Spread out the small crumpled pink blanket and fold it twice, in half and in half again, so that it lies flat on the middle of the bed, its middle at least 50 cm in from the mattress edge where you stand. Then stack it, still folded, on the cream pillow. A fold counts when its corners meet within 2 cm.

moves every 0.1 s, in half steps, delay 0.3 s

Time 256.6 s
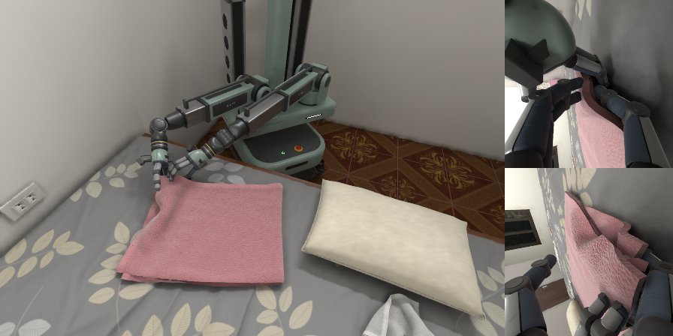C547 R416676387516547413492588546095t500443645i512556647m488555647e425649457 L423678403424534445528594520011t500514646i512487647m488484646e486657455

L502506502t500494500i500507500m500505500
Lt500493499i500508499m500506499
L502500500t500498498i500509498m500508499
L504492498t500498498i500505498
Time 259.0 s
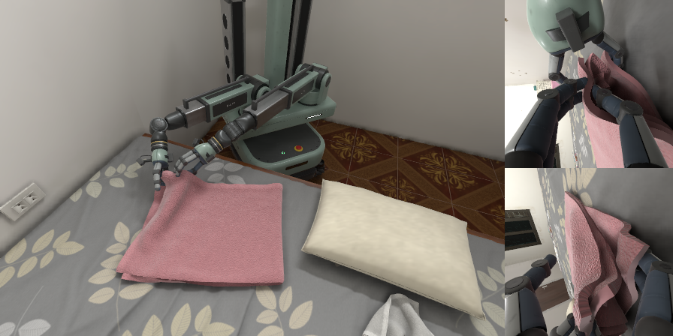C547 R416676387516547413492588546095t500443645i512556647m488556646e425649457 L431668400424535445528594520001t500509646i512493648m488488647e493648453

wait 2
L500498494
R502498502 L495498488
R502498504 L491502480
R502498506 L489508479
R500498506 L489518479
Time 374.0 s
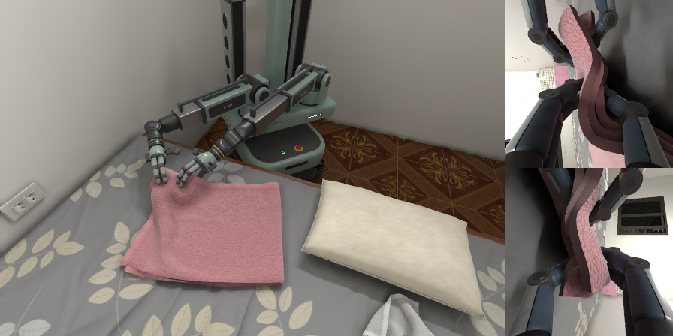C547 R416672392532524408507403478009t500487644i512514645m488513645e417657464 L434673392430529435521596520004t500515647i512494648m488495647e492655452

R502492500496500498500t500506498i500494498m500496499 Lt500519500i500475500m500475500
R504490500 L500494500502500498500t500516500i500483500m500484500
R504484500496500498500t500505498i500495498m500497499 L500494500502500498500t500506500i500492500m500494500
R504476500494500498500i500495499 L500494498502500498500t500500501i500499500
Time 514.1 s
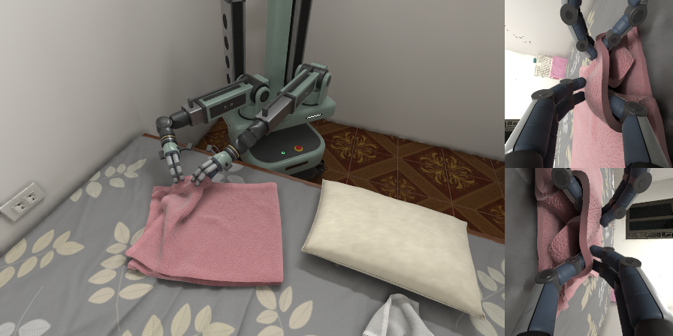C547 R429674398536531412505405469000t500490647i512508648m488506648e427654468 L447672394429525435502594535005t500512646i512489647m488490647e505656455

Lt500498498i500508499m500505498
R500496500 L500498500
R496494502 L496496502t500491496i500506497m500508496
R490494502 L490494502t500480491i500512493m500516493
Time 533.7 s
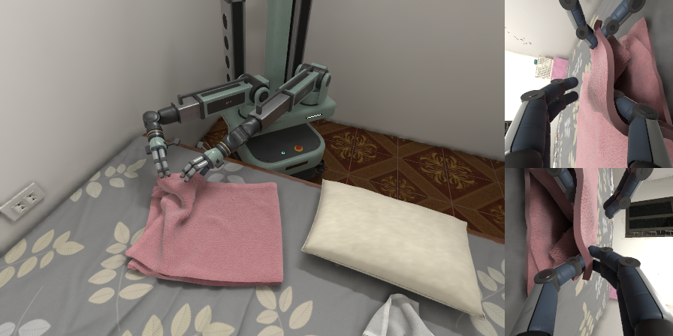C547 R418668399535531412505405468000t500491646i512506647m488506647e417649467 L439668393429525435501594535032t500525646i512476647m488476647e498652453

R482496501 L478506499
R482496501 L478504501i500499500
R482496499 L478506501
R486498499 L482504501
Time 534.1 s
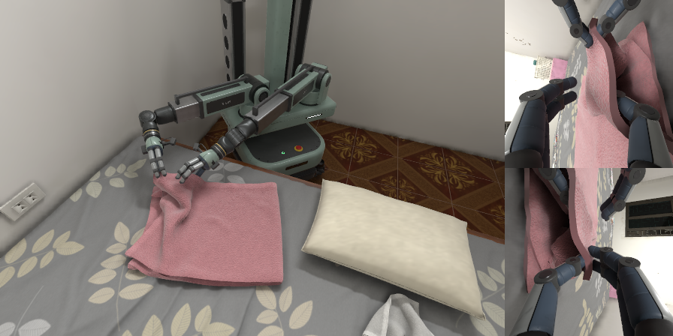C547 R414668399535531412505405468000t500491646i512506647m488506647e413649467 L434669393429525435502594535035t500527646i512475647m488475647e493654452

R492498500
L496498500
hold
hold
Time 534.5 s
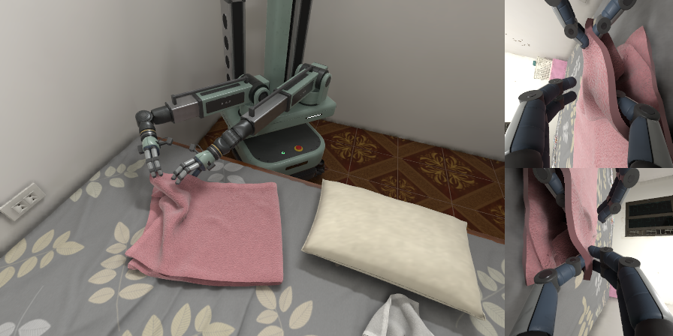C547 R411668399535531412505405468000t500491646i512506647m488506647e410649467 L431671393429525435502594535035t500527646i512474647m488474647e490655452

hold
R504492494496500498500
R506486490494500498500
R507482486492500496500
R507480486492500496500
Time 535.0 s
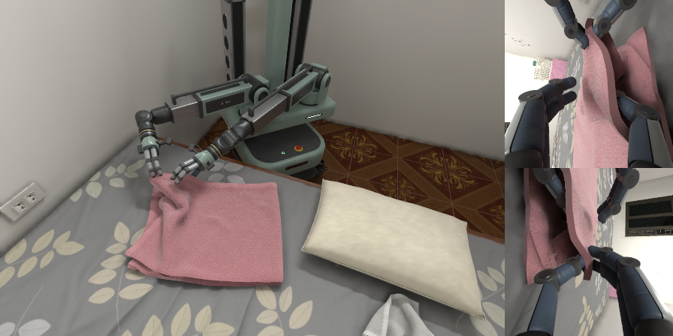C547 R411667399535531412505405468000t500491646i512506647m488506647e410649467 L431671393429525435502594535035t500527646i512474647m488474647e490655452

R507482486492500496500
R507482486492500496500
R507482486492500496500
R507482488492500498500
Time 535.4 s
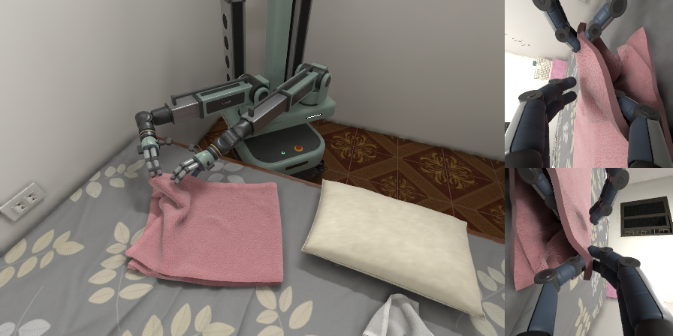C547 R412665396536527411503404473000t500492646i512506647m488506647e411649466 L431671393429525435502594535035t500527646i512474647m488474647e490655452

R506486490
hold
R502496498498500500500
hold
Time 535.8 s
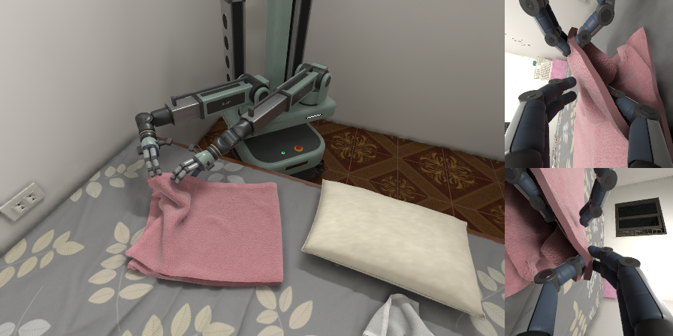C547 R413662394536522409502403477000t500492646i512506647m488507647e411649464 L431671393429525435502594535035t500527646i512474647m488474647e490655452

hold
hold
hold
L498498492t500502500i500499500m500499500
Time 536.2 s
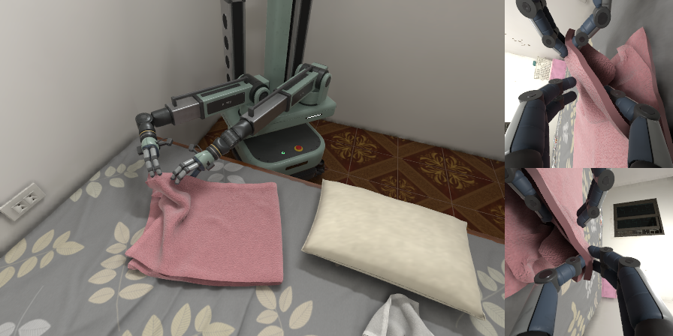C547 R413662394536521409502402478000t500492646i512506647m488507647e411649464 L431671393429525435502594535035t500527646i512474647m488474647e490655452

L491498486i500498500m500498500
L487498481t500502500
L485498481
L485492483
L483486485t500499500i500500499
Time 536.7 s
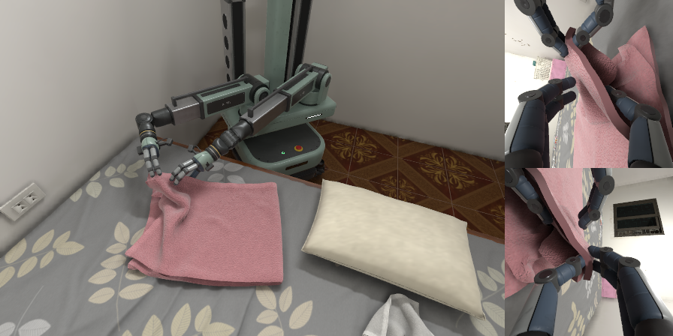C547 R413662394536521409502402478000t500492646i512506647m488507647e411650464 L430671392429525435502594535038t500528646i512473647m488473647e490655451

L481480487
L481478489i500501500m500501500
L486478495t500495499i500504499m500504499
L490478500t500496500i500504500m500504500
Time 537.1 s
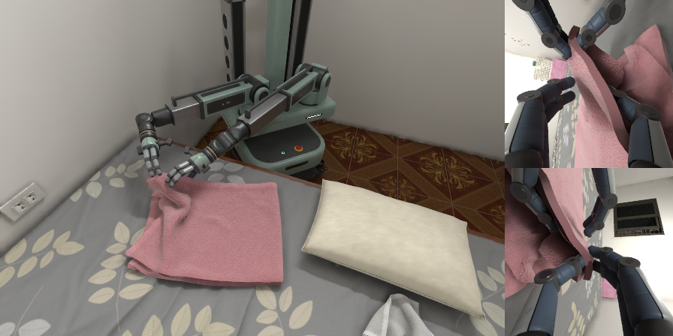C547 R413662394536521409502402478000t500492646i512506647m488507647e411650464 L427669388429525435502594535039t500528646i512473646m488472647e486653448

L492478502t500491498i500506499m500506499
L494478502t500499500i500502500m500502500
L496484502t500492498i500505499m500506499
L498490502t500503501i500499501m500500501
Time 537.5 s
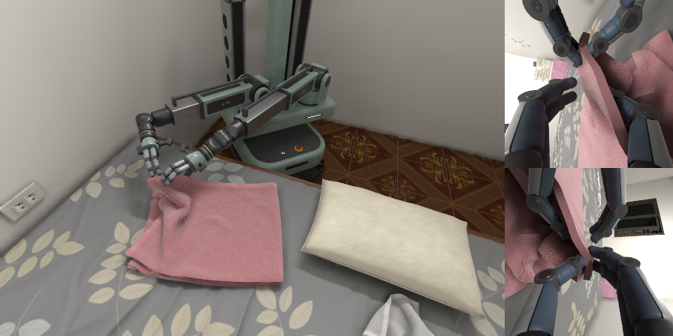C547 R413662394536521409502402478000t500492646i512506647m488507647e411650464 L424666388429526435502594535032t500525645i512476646m488476646e484651447

hold
Li500498501
hold
Lm500499500
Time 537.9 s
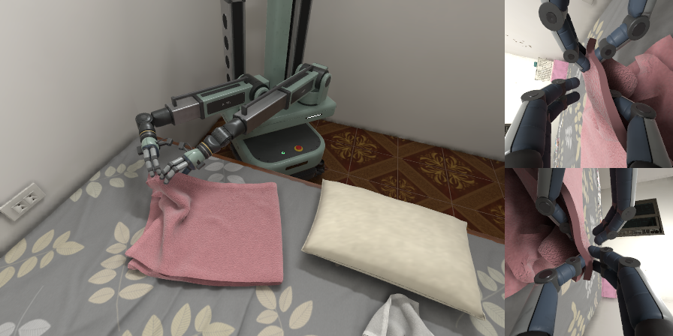C547 R413662394536521409502402478000t500492646i512506647m488507647e411650464 L424664388429525435502594535027t500522645i512478646m488479647e483649447

hold
Lt500495500i500505500m500506500
L502500502m500506500
L502502502t500495500i500505500
L500504502t500495500i500505500m500506500
L500504502t500495500i500505500m500506500
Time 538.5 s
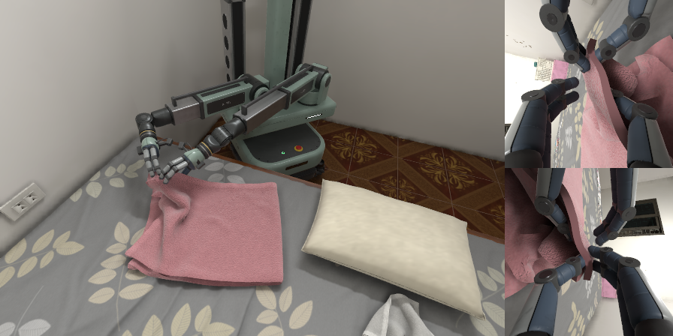C547 R413662394536521409502402478000t500492646i512506647m488507647e411649464 L424664388429525435502594535026t500522645i512479647m488480647e483649447

L500504502t500495500i500505500m500506500
L502502502t500495500i500505500m500506500
L502502502t500495500i500505500m500506500
L502502502t500495500i500506500m500506500
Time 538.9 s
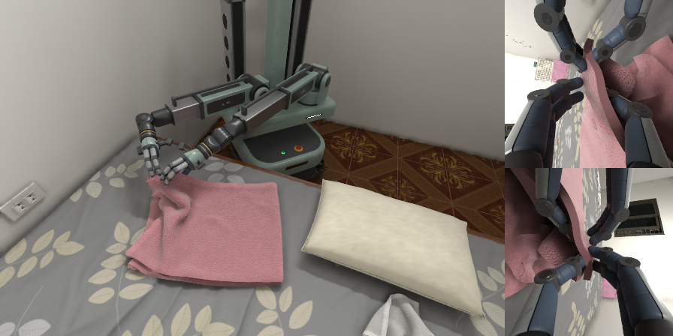C547 R413662394536521409502402478000t500492646i512506647m488507647e411649464 L424665388429525435502594535014t500516645i512485647m488486647e483650447

L500504502t500495500i500506500m500507500
Lt500494500i500507499m500507499
Lt500493499i500508498m500508498
L502500502t500497499i500505498m500505498
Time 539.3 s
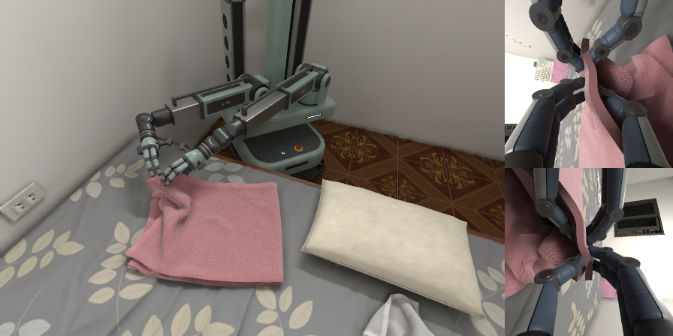C547 R413662394536521409502402478000t500492646i512506647m488507647e411650464 L424666389429525435502594535005t500512646i512488648m488491648e483650448

Lt500486493i500513494m500513494
Rt500510496i500493497m500493497 Lt500476487i500522490m500521489
R500496500t500505497i500498498m500497498 Lt500469481i500528486m500527485
R498494498t500497500i500506500m500505500 Li500527486
Rt500494500i500508500m500507500
R498494498t500492500i500511500m500510500
R498496498t500493499
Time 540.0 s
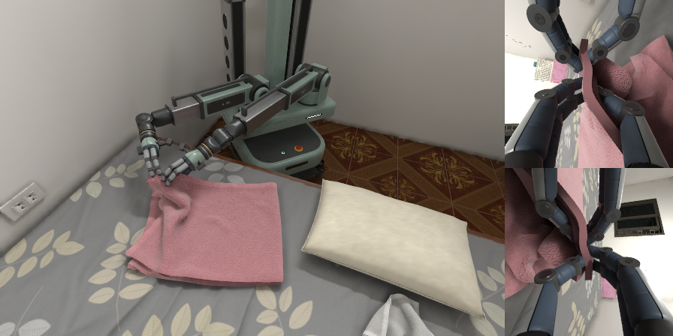C547 R413662394536521409502402478000t500491646i512505646m488507647e411649464 L424666389429525435501594535001t500510646i512490648m488494648e483651448

R492498500502500500500t500494500i500507500m500506500
R484498503
R476500505504500502500t500496500i500505500m500504500 L502496500
R472502505506500502500 L508494500
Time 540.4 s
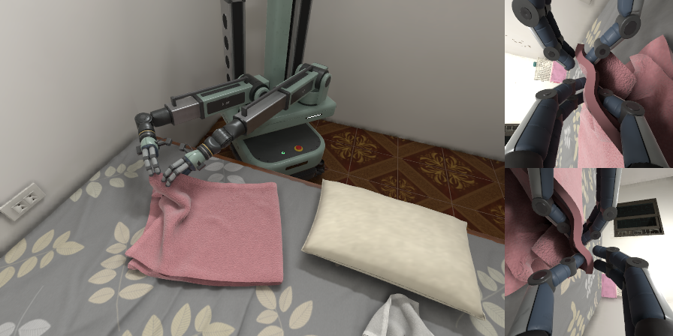C547 R412661393536521409502402478016t500483645i512515646m488516647e410649463 L424666389429526435502594535000t500510646i512491648m488494648e483651448

R471504511508500506500t500497500i500503500m500504500 L512494499
R473508517510500508500 L514494499
R477510525512498509500t500498500i500502500m500503500 L516494501
R479512527513498511500 L520494501
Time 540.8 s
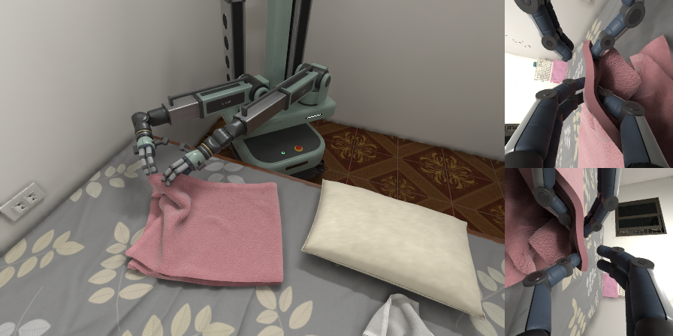C547 R409662394536523410502403476024t500479646i512520646m488520647e407648463 L424666389429526435502594535000t500510646i512491648m488494648e484651448

R485518527515498511500m500501500 L524494503
R495524526517498511500 L526494503
R503530526517498511500 L526494505
R509532526517498511500 L526494505
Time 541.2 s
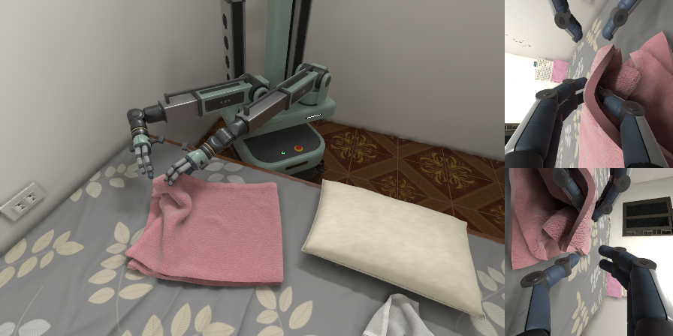C547 R404664398536532412508405469029t500476646i512522646m488523647e403646466 L427665389429525435502594535000t500510646i512491648m488494648e487650449

R511534523517498511500 L526494505
R511534523517498511500 L526494505
R509528520514498509500 L520494503
hold
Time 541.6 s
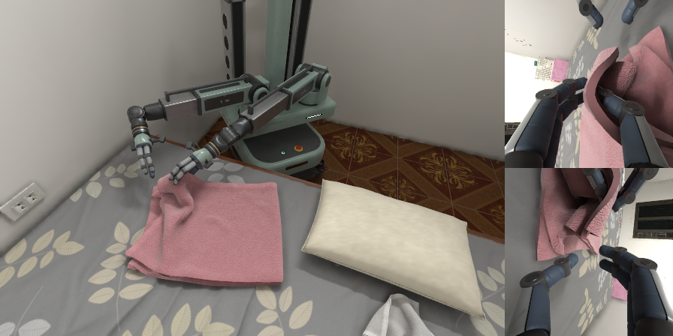C547 R404669402534541415514409461030t500476645i512523646m488523647e404646467 L431665390429525435502594535000t500510646i512491648m488494648e490650449

L506496500
hold
R502498500
hold
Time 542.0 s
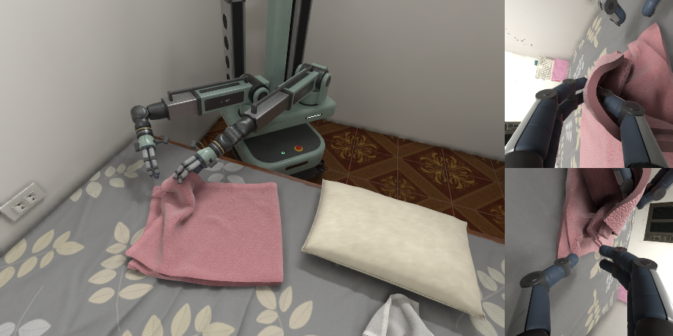C547 R405675406533549419519413454030t500476645i512523646m488523647e407646468 L434664390429525435502594535000t500510646i512491648m488494648e493649450

hold
R513502485502500502500 L512496499
R525508471504500502500 L524494499
R534510460506500504500 L532492496
R536512458508500504500 L534492496
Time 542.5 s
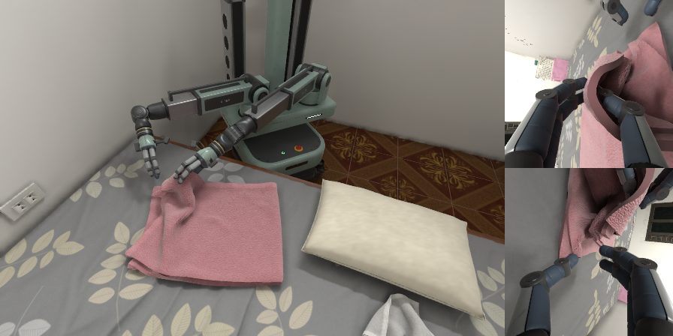C547 R406675406533550420519413454030t500476645i512523646m488523647e407646468 L434664390429525435502594535000t500510646i512491648m488494648e493649450

R536512458508500504500 L534492496
R536512458508500504500 L534492498
R528514465 L536492496
R521518473504502502500 L534492496
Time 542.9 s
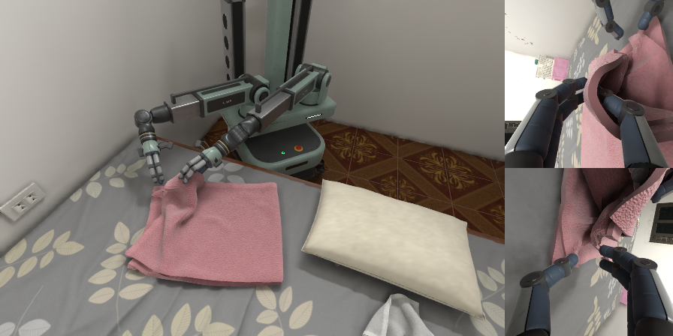C547 R412678398532554422521416450030t500476645i512523646m488523647e412646461 L440663390429525435502594535000t500510646i512491648m488494648e498648450

R515522479
R511522483502500502500 L512496499
R508518490
R506512496
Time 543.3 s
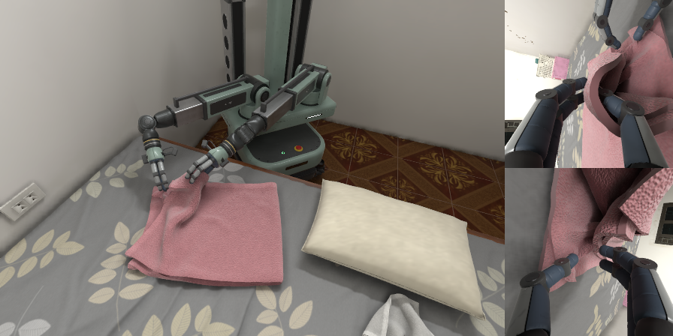C547 R415680393531557423521418448030t500476645i512523646m488523647e415647457 L445662389429525435502594535000t500510646i512491648m488494648e502648450

R510504502
R516502505
R520500509t500498501
R523498511
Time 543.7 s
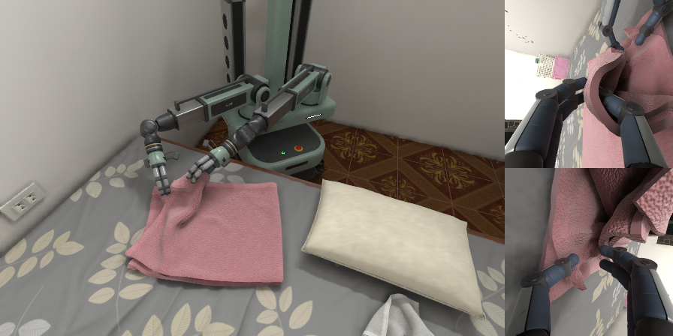C547 R417684392531557424522418447028t500477645i512523646m488523647e417649455 L446662389429525435502594535000t500510646i512491648m488494648e503648450

R523498513t500497501
R525498511
R525498511
R525498511t500497500
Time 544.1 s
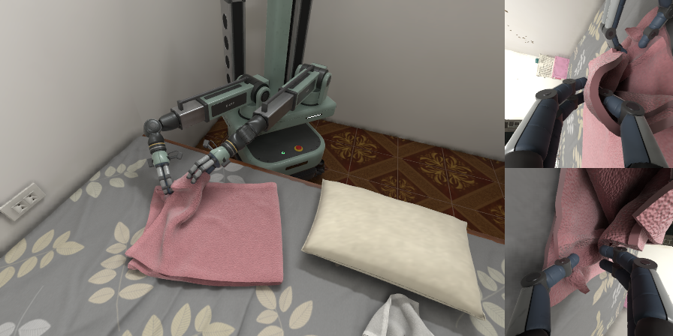C547 R420684393530557424522418447028t500477645i512523646m488523647e419649456 L446662389429525435502594535000t500510646i512491648m488494648e503648450

R523498511t500496500
R523496511t500496501
R516492507
R508484506
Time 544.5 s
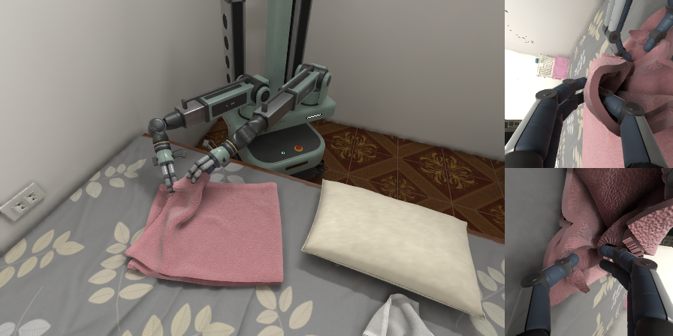C547 R423684395530557424522418447029t500477645i512523646m488523647e423649458 L446662389429525435502594535000t500510646i512491648m488494648e503648450

R500472506498500498500
R495460512494500496500
R493466522492500494500t500501500
R492478532490500496500t500502499
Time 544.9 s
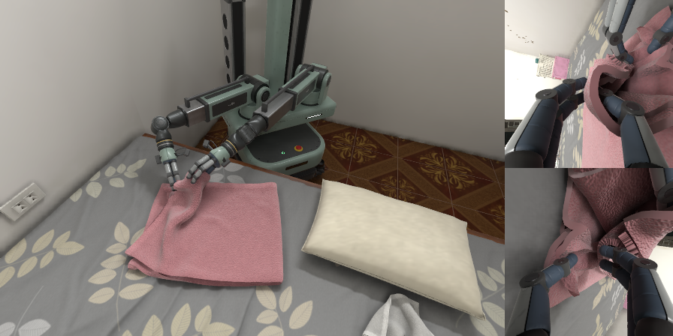C547 R426682397530557424522418447031t500474646i512523646m488523647e426649460 L446662389429525435502594535000t500510646i512491648m488494648e503648450

R494488538490500496500
R494492540490500496500
R494494540490500496500
R494494538492500496500
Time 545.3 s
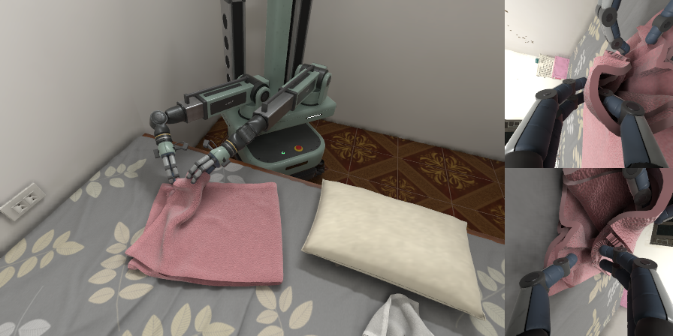C547 R424678401532553421520415451031t500475646i512523646m488523647e424646464 L446662389429525435502594535000t500510646i512491648m488494648e503648450

R495496526
hold
R500498504
hold
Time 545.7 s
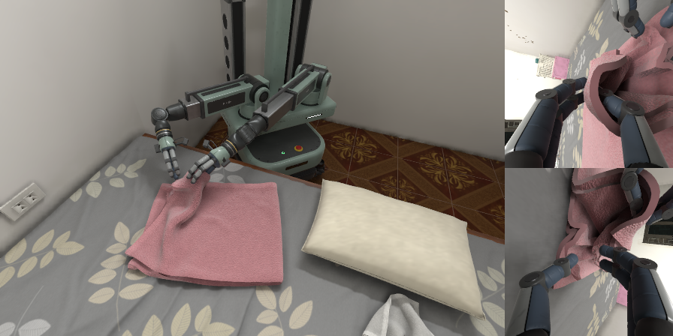C547 R423677407533548418518412456030t500476645i512523646m488523647e424648471 L446662389429525435502594535000t500510646i512491648m488494648e503648450

hold
hold
hold
R494494490510502504500 L512496499
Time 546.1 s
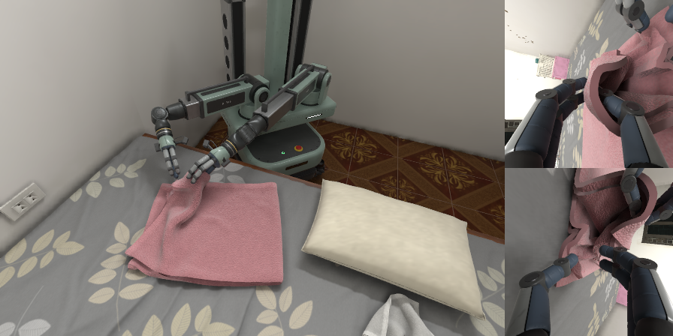C547 R423677408533547418518412456030t500476645i512523646m488523647e423649473 L446662389429525435502594535000t500510646i512491648m488494648e503648450

R485490481520502509500 L522496497
R479488473529504513500 L530496497
R477488471531504513500 L532496496
R479488471533504512500 L530496499
